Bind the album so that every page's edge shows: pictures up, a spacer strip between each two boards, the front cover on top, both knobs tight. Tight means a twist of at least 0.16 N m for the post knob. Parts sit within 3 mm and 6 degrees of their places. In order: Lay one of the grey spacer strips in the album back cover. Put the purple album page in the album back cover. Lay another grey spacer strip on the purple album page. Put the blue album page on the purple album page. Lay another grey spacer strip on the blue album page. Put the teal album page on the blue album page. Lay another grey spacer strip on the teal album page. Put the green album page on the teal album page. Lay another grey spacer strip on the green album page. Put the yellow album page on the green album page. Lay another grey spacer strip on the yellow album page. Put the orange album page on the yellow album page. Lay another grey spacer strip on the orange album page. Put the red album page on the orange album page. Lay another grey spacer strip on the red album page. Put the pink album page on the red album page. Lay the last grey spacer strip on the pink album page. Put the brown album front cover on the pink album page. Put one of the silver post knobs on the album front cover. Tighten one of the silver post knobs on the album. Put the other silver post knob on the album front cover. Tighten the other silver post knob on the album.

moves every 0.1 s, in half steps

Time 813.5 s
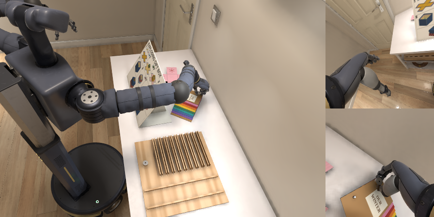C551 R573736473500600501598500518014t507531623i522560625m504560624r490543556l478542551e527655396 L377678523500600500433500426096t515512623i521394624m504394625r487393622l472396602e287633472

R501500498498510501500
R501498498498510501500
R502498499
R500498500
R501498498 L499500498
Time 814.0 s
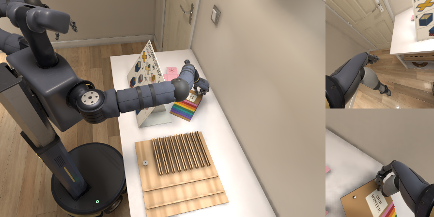C551 R573735473500600500599500513014t507531623i522560625m504560625r490543556l478542551e526654398 L377678523500600500433500426096t515512623i521394624m504394625r487393622l472396602e287634472

hold
Rt509526491i499487495m501487494
Rt503509498i500495499m500495498
Rt500499500i500501500m500501500
R497498503t499498500i499502500m499502500
Rt500498500i499503500m499503500
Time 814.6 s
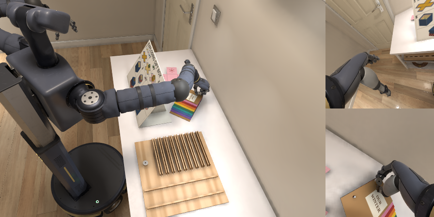C551 R573735473500600500599500513020t506528623i523562625m504563625r490543556l478542551e526654398 L377678523500600500433500426096t515512623i521394624m504394625r487393622l472396602e287634472

Rt500497500i499504500m499504500
Rt504489500i500513500m501513500r500498503l500499504
Rt506490501i501511500m502511500r500498506l500499503
Rt506494501i501508500r500499504l501498506
Rt504498501r500500502l500499503
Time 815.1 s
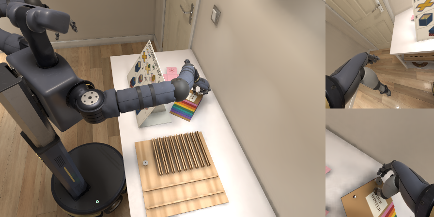C551 R573735473500600500599500513042t513518624i523574625m506575625r490541561l478540556e526654398 L377678523500600500433500426096t515512623i521394624m504394625r487393622l472396602e287634472

Ri501501500r500500502l500500503
R501498498500498500500t502500500l500500502
R501496498500494500500r500500502
R502490499502490499500r500500502
R500484500500488500500m501500500r500500502l501500501
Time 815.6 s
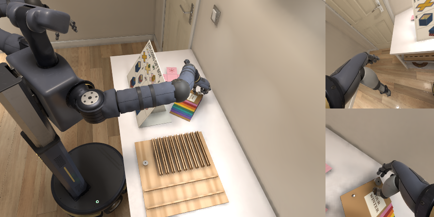C551 R573734473500600500598500518042t515518624i524575625m506575625r490541564l478539558e527654397 L377678523500600500433500426096t515512623i521394624m504394625r487393622l472396602e287634472

R500482500500486500500r500500502
R500484500500484500500
R500484500500484500500r500499501
R500484500500486500500
R500488500500490500500
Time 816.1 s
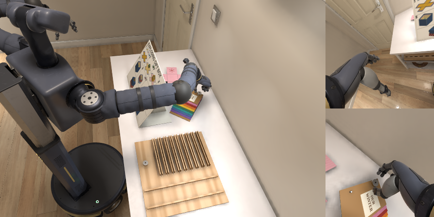C551 R573729473500600500595500531042t515518624i524575625m507575625r490540566l479539559e527652393 L377678523500600500433500426096t515512623i521394624m504394625r487393622l472396602e287634472

R500494500500492500500
hold
hold
R499498498500498500500t500504500i500496500m500496500
R497498497500496500500i500495500
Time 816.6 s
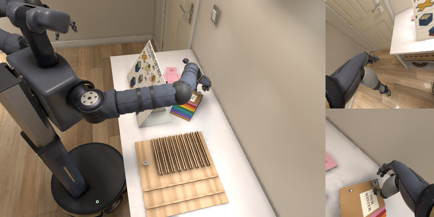C551 R573729473500600500594500535039t515520624i524573625m507573625r490540566l479539559e528651391 L377678523500600500433500426096t515512623i521394624m504394625r487393622l472396602e287634472

R496500493500490500500t500504500i500495500m500495500
R495500489500484500500t500504500i500495500m500495500
R494500487500478500500i500495500m500495500
R495498485500472500500t500503500i500495500m500495500e503492468
R493498483500468500500t500504500i500495500m500495500
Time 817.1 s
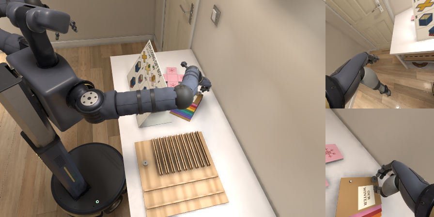C551 R572728469500600500585500552026t515525624i524565625m507566625r490540566l479539559e529651385 L377678523500600500433500426096t515512623i521394624m504394625r487393622l472396602e287634472

R492496481502468499500i500495500m500495500
R490498482500468500500t500504500i500495500m500495500
R490496482500466500500t500504500i500495500m500495500
R490496482501466502500t500504500i500495500m500495500
R492496479501466502500t500504500i500495500m500495500
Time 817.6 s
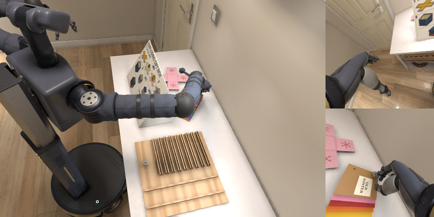C551 R569728465500600500565500576012t515531624i524557625m507558625r490540566l479539559e529651375 L377678523500600500433500426096t515512623i521394624m504394625r487393622l472396602e287634472

R490498482500466500500t500504500i500495500m500495500
R490498482500466500500t500504500i500494500m500495500e498502473
R490500480500466500500t500504500m500495500
R490500480500466500500t500504500
R488500481500466500500t500504500
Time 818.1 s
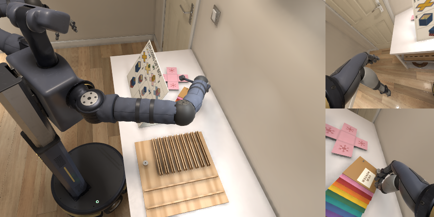C551 R566727460501600500539500592000t516537624i524551626m507551625r490540566l479539559e529653368 L377678523500600500433500426096t515512623i521394624m504394625r487393622l472396602e287634472

R487500479500466500500t500505500
R481504478500466500500t499505500
R476508476501466502500t499505500
R470510476501466502500t500503499i499498499m499498499
R469510474500466500500t501508497i498495498m499496498r500500498l500500499
